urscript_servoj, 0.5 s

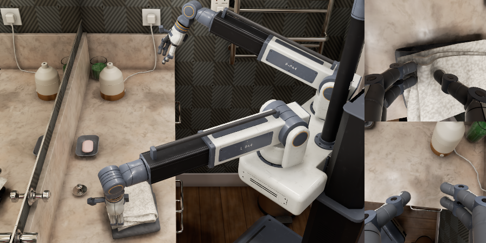R joints -17 104 198 12 -78 52, 710 80 253, 35 31 -88, 80 -58 11, 42, tips 0 -30 145, 12 29 147, -12 29 147. L joints 71 90 176 17 -96 70, 306 686 91, 23 -19 -95, 73 -61 30, 23, tips 0 21 145, 12 -20 147, -12 -20 146. Torso joints 672. Camera -540 1280 1308, 53 -56 -63, -72 -70 1
servoj([-0.2917, 1.8113, 0.198, 0.2073, -1.3696, 0.8989]) # right
rq_move(170) # right
set_thumb([0.000, -0.030, 0.145]) # right
set_index([0.012, 0.029, 0.147]) # right
set_middle([-0.012, 0.029, 0.147]) # right
servoj([1.2312, 1.5764, 0.176, 0.2885, -1.6797, 1.2274]) # left
rq_move(208) # left
set_thumb([0.000, 0.021, 0.145]) # left
set_index([0.012, -0.020, 0.147]) # left
set_middle([-0.012, -0.020, 0.146]) # left
set_torso([0.672])

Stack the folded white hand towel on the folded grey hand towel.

set_middle([-0.012, 0.030, 0.146]) # right
servoj([1.2329, 1.5745, 0.176, 0.3151, -1.6882, 1.2239]) # left
rq_move(239) # left
set_thumb([0.000, 0.012, 0.145]) # left
set_index([0.012, -0.011, 0.147]) # left
set_middle([-0.012, -0.012, 0.146]) # left
